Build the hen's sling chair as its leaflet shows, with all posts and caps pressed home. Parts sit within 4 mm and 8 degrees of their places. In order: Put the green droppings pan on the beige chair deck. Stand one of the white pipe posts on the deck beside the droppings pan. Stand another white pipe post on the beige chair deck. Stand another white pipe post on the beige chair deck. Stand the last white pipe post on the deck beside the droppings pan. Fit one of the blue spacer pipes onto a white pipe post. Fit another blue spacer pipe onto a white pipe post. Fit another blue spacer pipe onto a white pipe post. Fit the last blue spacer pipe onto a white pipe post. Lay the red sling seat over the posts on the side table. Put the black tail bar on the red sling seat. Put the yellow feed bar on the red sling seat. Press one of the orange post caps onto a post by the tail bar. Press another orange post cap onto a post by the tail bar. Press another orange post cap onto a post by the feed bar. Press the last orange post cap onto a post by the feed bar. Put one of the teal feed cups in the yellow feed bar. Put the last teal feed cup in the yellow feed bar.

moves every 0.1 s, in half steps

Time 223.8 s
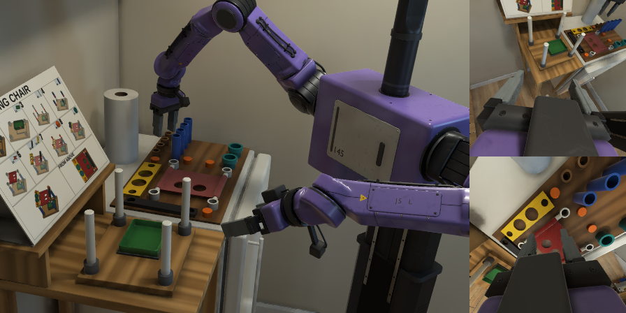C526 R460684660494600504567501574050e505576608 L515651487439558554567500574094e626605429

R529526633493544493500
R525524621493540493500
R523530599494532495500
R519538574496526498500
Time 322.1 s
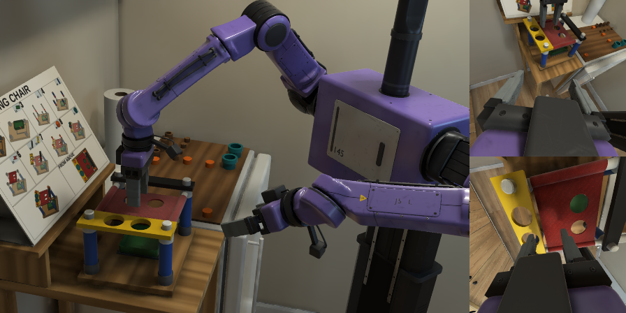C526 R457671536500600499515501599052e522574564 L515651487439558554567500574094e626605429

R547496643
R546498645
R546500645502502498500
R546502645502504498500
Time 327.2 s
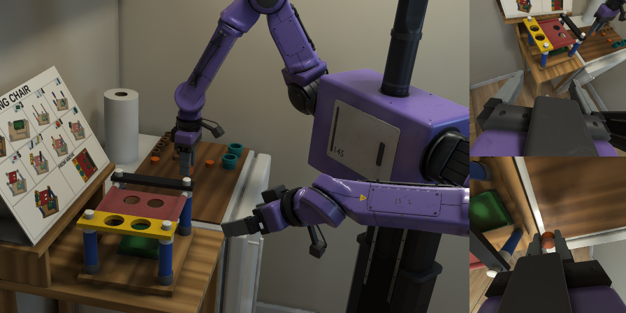C526 R479685601500600499525501597028e523560595 L515651487439558554567500574094e626605429

R396394490502510500500
R390404477500512500500
R385430459500514500500
R385456439500516500500
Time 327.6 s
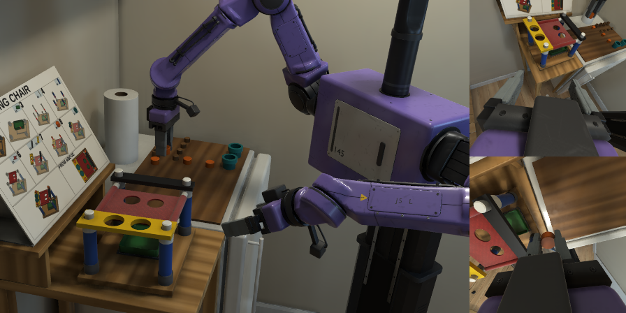C526 R462671597500600500532500595028e525560592 L515651487439558554567500574094e626605429

R387480421500518500500
R392494409500518500500
R402498412500518502500
R413500421500516502500
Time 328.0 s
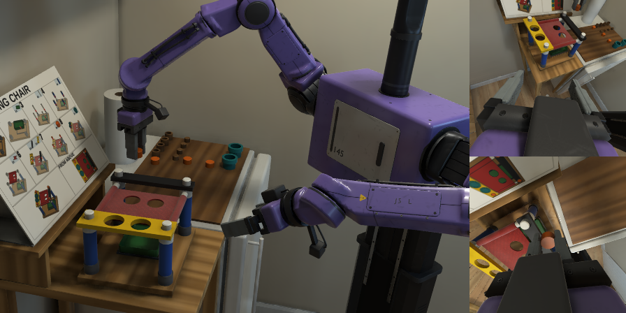C526 R446669584501600500541499591028e517567585 L515651486439558554567500575094e626605429

R431504439498512502500
R448510455498510502500
R466518473
R479522484
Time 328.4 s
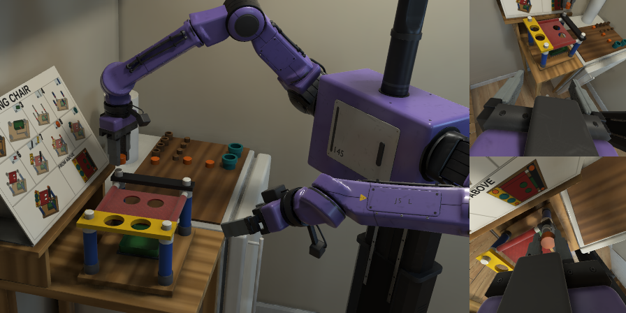C526 R438671577500600500545500589028e511574581 L515651487439558554567500575094e626605429

R491524493
R498522498
hold
hold
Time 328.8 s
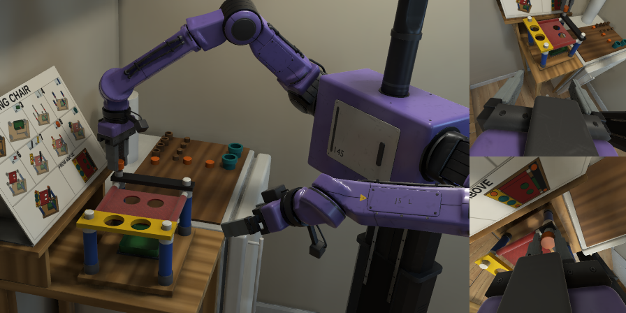C526 R437674577500600499546500589028e509576580 L515651487439558554567500574094e626605429

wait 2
R500502502
hold
R500504504
R500504504
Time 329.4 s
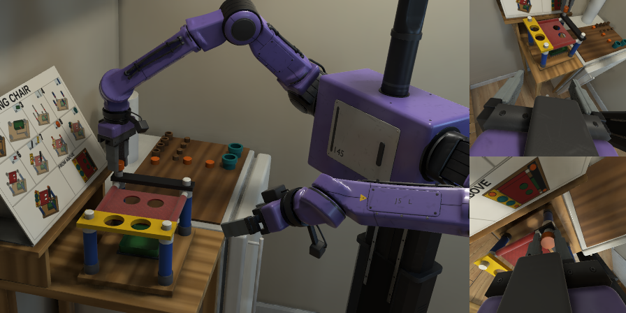C526 R437675577500600499545500589028e509576581 L515651487439558554567500574094e626605429

R500506504
R500508502
R500508500
R500508500
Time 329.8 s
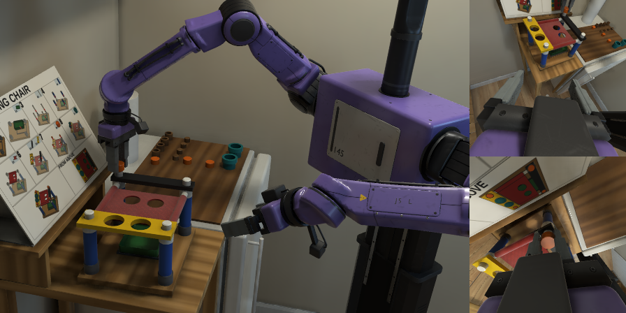C526 R437676577500600499545500589028e508576581 L515651487439558554567500574094e626605429

R500506500
R500506500
hold
hold
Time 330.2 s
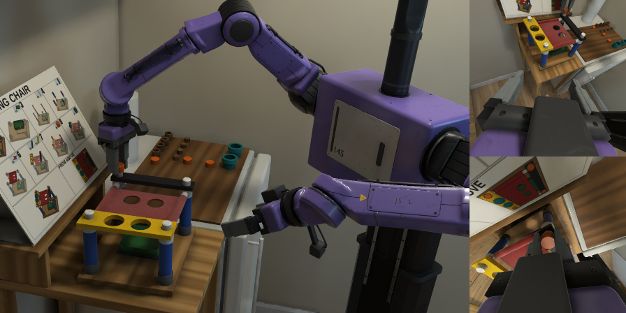C526 R437677577500600499545500589028e508577581 L515651487439558554567500574094e626605429

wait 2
R500502500
R500506500
R500510500
R500514500
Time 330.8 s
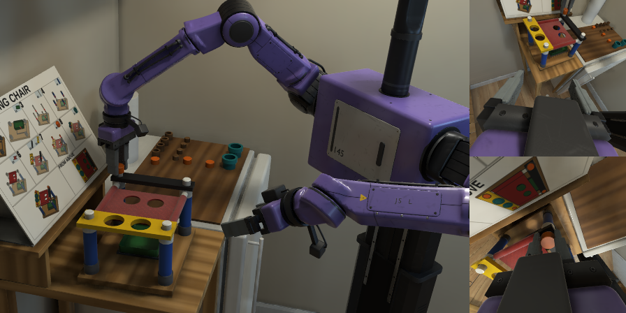C526 R437677577500600499545501589028e508577581 L515651487439558554567500574094e626605429

R500514500
R500512500
R500512500
R500512500
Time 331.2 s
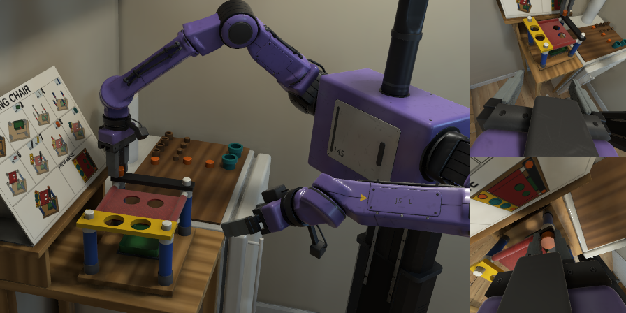C526 R437679577500600499545500589028e507578580 L515651487439558554567500574094e626605429

R500516500
R500520500
hold
R500518500
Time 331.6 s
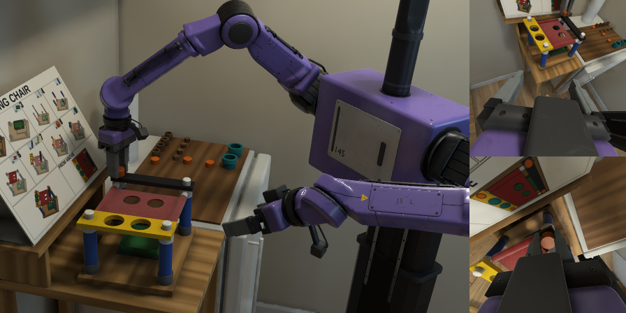C526 R437679577500600499545501589028e507578580 L515651487439558554567501574094e626605429

hold
hold
R500514498
R500508498
R502504498
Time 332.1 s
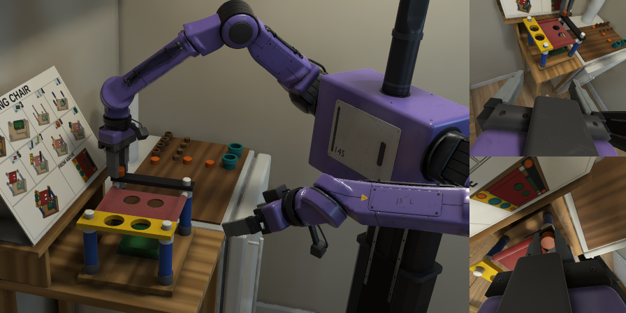C526 R437679577500600499546501589028e507578581 L515651487439558554567501574094e626605429

R502500498
R502498498
hold
hold
hold
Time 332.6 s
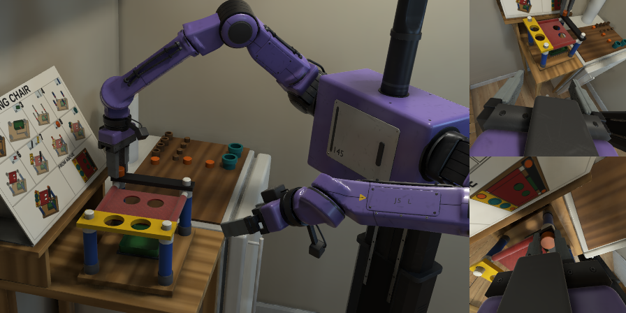C526 R437679577500600499546501589028e507578581 L515651487439558554567500574094e626605429

R502498498502500500509
R502496498
R502494498500500500509
R502494496500500500509
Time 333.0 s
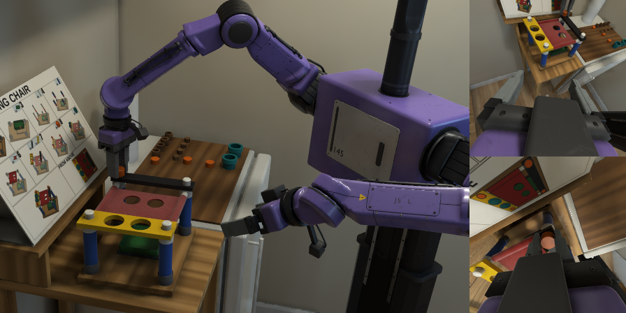C526 R437679577500600500546500589029e507578580 L515651487439558554567500574094e626605429

R502492496500500500509
R502492496500500500509
R502492496500500500509
R502492496500500500509
R502492496500500500509
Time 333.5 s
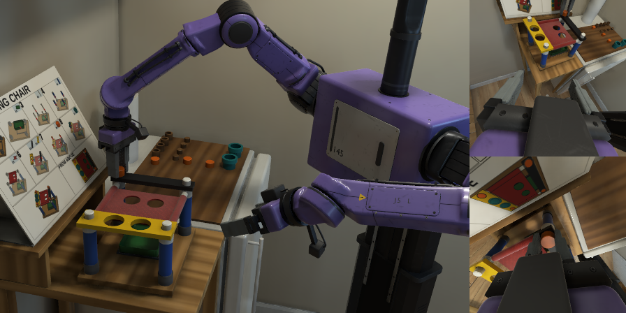C526 R437679577500600500546500589029e507578580 L515651487439558554567500574094e626605429

hold
hold
hold
R500496498500500500523
hold
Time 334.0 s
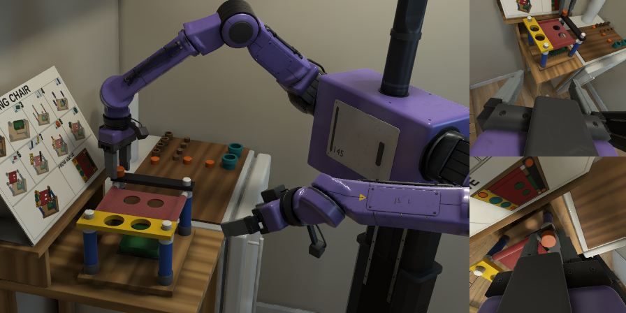C526 R437678577500600500546500589052e508577580 L515651487439558554567500574094e626605429

hold
hold
hold
R500500500
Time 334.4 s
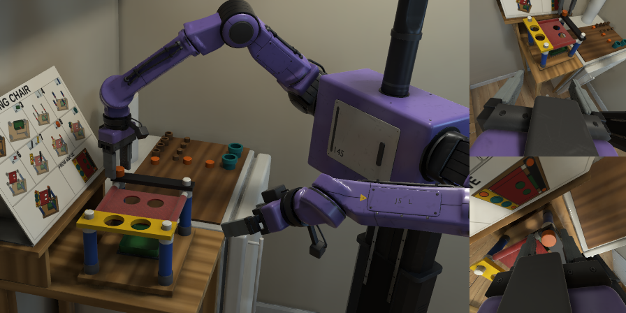C526 R437678577500600500546500589052e508577580 L515651487439558554567500574094e626605429

hold
hold
R500492500
R500482502
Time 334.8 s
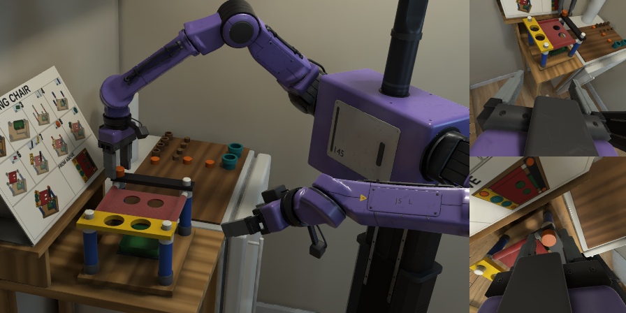C526 R438678577500600500546500589052e508577580 L515651487439558554567500574094e626605429

R501466506
R504454516
R516456546
R527468577
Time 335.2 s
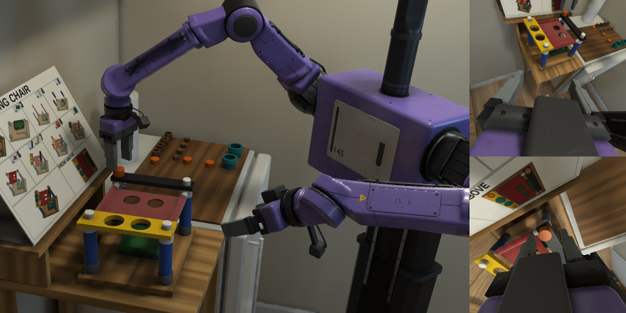C526 R438672580500600500546500589052e510574582 L515651486439558554567500574094e626605429

R540490610
R548510629e517468554
R553526636e511476557
R553538634e504484559
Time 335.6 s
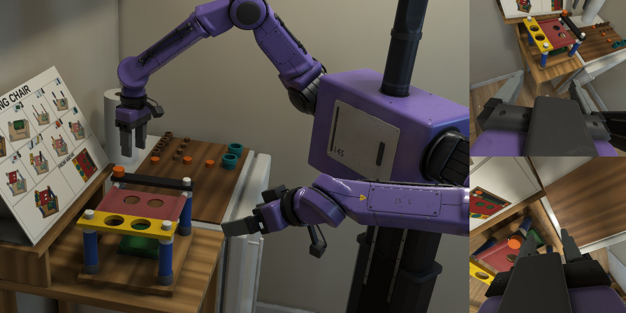C526 R445673599500600500546500589052e513569590 L515651487439558554567500574094e626605429

R556546628e500490562
R554550624e496498566
R552550628e493502570
R550550631e491508573
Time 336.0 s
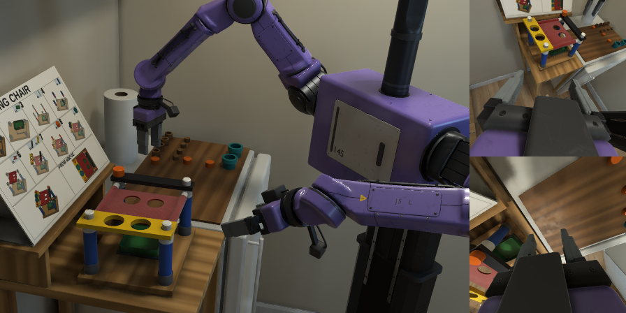C526 R454680619500600499546500589052e512568600 L515651486439558554567500574094e626605429

R548550633500500500500e491514577
R548554633
R550554631
R550554629
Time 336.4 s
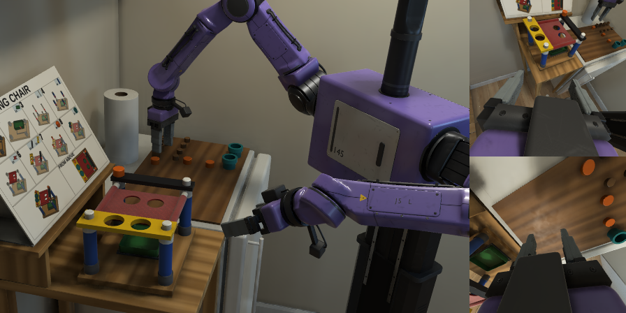C526 R461688639500600499546501589052e511570613 L515651487439558554567500574094e626605429

R550554627
R550554627
R552554628
R552554628
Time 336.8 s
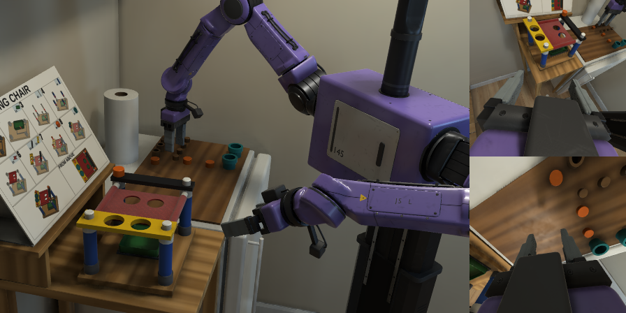C526 R468697659500600499546501589052e511576626 L515651487439558554567500574094e626605429

R549552617
R542550605e496546560
R532548581e492544545
R524546563
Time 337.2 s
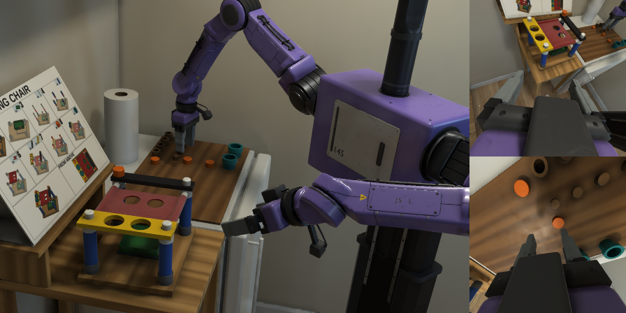C526 R475705675500600499546501589052e511583637 L515651487439558554567500574094e626605429

R516544542
R509544527
R504544516
R501546510
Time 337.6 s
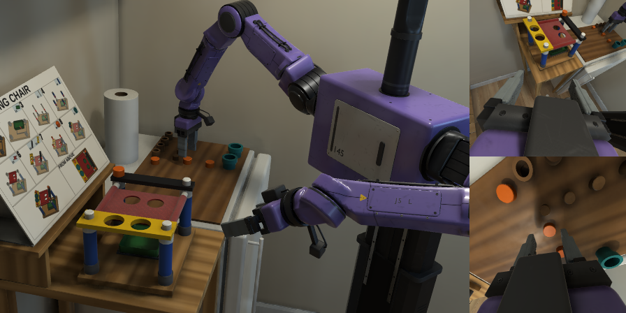C526 R476712679500600499546501589052e510588642 L515651487439558554567500574094e626605429

R502546504
R500544502
R500538500
R500530502
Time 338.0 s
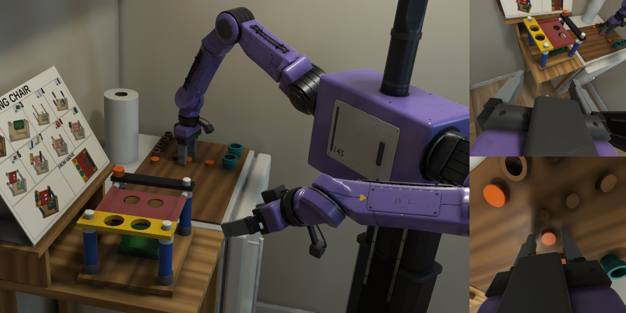C526 R476718680500600499546500589052e508594644 L515651487439558554567500574094e626605429

R500518500
R500510500
hold
R500500500
hold
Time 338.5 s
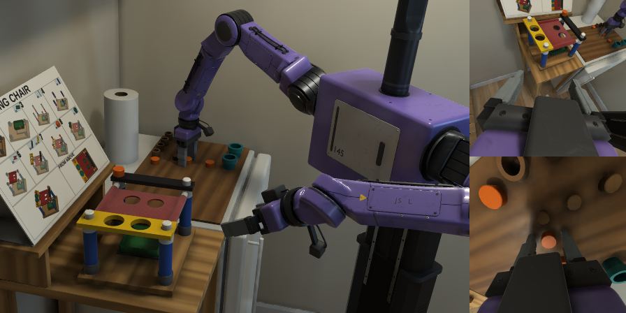C526 R476720680500600499546500589052e508596645 L515651487439558554567500574094e626605429

hold
R500500500500500500460
R500500500500500500460
R500500500500500500463
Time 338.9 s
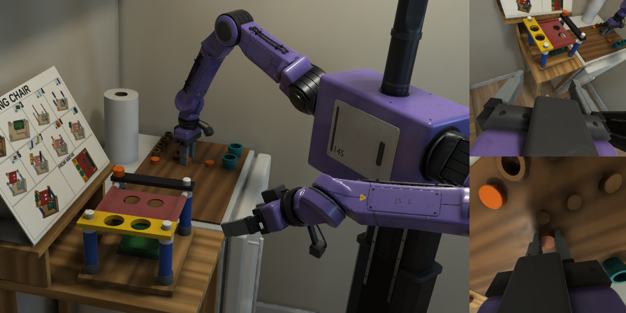C526 R476720680500600499546500589028e508596645 L515651487439558554567500574094e626605429

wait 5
R500492500
R500484502
R500464502
R502446498
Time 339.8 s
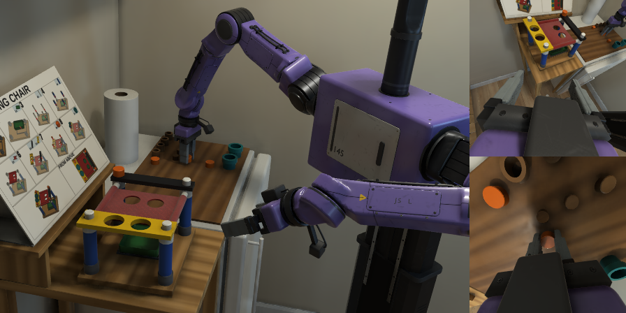C526 R476717680500600500546500589028e508594644 L515651487439558554567500574094e626605429

R502424484
R503410466500498500500e513426447
R504408434e509418427
R507414406
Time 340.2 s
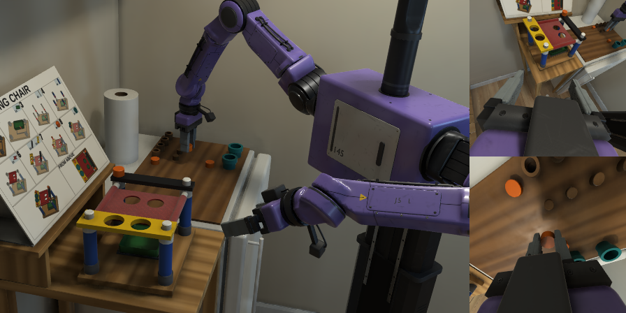C526 R477704675500600500545500589028e510584638 L515651487439558554567500574094e626605429

R505426382500496500500
R506434372
R507440366498494498500
R505442364
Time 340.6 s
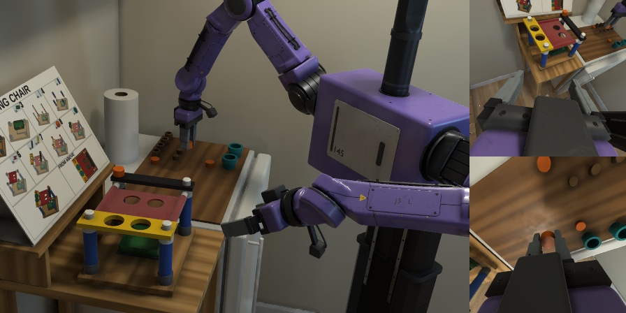C526 R477694655499600500543500590028e513572623 L515651487439558554567500574094e626605429

R507444364498494498500
R511442364
R513440365498496500500
R513438365498496500500
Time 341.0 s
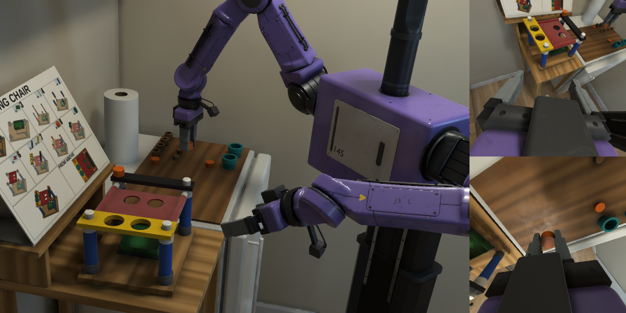C526 R479685635500600500541500591028e519563608 L515651487439558554567500574094e626605429

R511438366498496500500
R509438366498496498500
R507442366498496498500
R507448366498496498500
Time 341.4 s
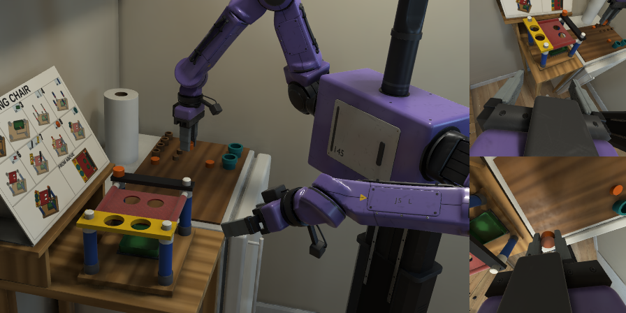C526 R480675614500600500540500592028e529557593 L515651487439558554567500574094e626605429

R507456360498496500500
R510464356
R510478352
R508488354
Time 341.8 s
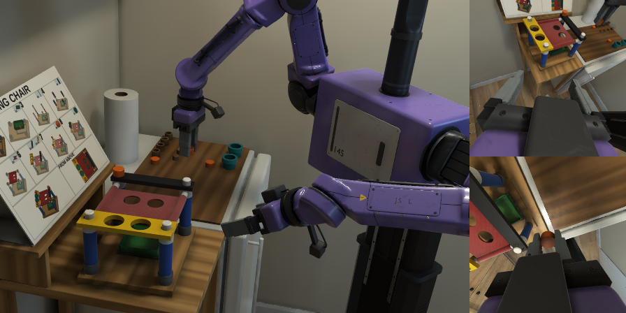C526 R481670593500600500538500592028e540556582 L515651487439558554567500574094e626605429

R507498364
R504500378
R501504402
R501508426
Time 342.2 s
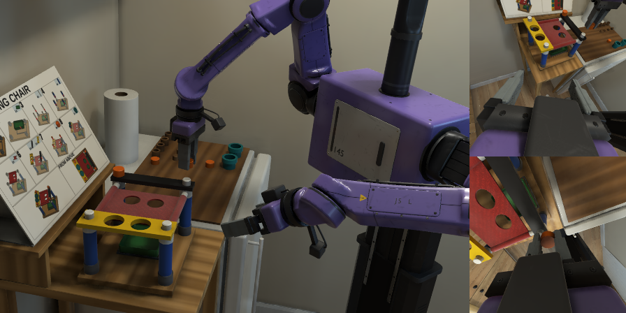C526 R482670575500600500538500592028e544558574 L515651486439558554567500574094e626605429

R499514452
R499522472
R497524486
R499522494
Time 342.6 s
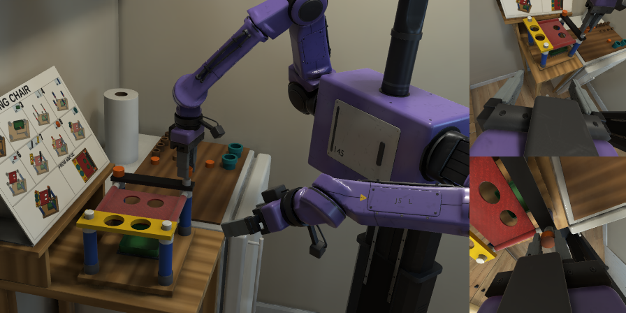C526 R482673570500600499538501592028e542559571 L515651487439558554567500574094e626605429

R500514498
hold
hold
hold
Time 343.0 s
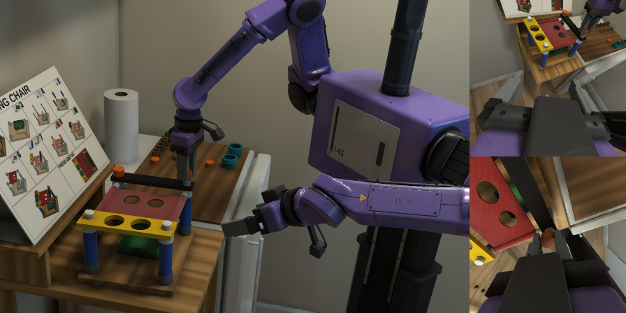C526 R482674570500600499538501592028e541560571 L515651487439558554567500574094e626605429

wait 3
R500502502
R502504504
hold
R502506504
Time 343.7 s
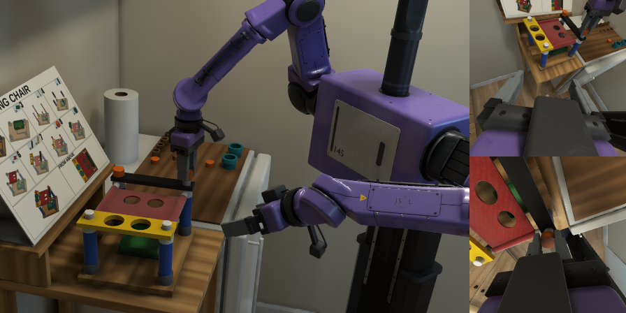C526 R482675570500600499538501592028e541560571 L515651487439558554567500574094e626605429

R502506502
R502508502
R502508500
R500508500
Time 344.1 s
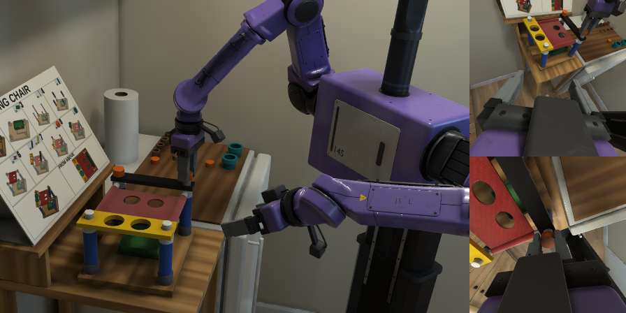C526 R482676571500600499538501592028e540560571 L515651487439558554567500574094e626605429

R500508502
hold
hold
hold
R500500500
